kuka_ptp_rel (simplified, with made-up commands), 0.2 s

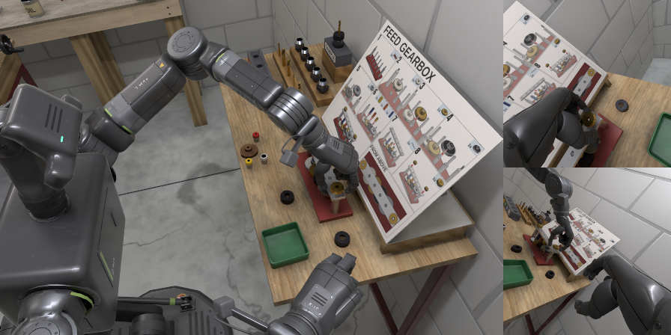R joints 88 70 -60 118 -91 42 -173, 518 -190 166, 37 34 -86, 64 58 50, 51, tips 15 14 124, 23 79 126, 6 79 125, -10 40 66, -21 39 59. L joints 125 27 -107 88 89 -56 41, 600 55 109, 0 1 -100, -91 41 0, 23, tips 15 -20 124, 15 -73 126, 7 -44 73, -10 -41 65, -21 -40 57. Torso joints 183. Base. Camera 404 -448 782, 2 67 -74, 98 -14 -10

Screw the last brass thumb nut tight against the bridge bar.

L: PTP_REL {A1 2.66, A2 -5.50, A3 -2.99, A4 -0.24, A5 -5.18, A6 -9.14, A7 24.85}
L: GRIP(22.6)
L: SET_ring({ring_x 0.0, ring_y 1.0, ring_z 0.1})
L: SET_little({little_x -0.7, little_y 0.3, little_z 1.2})
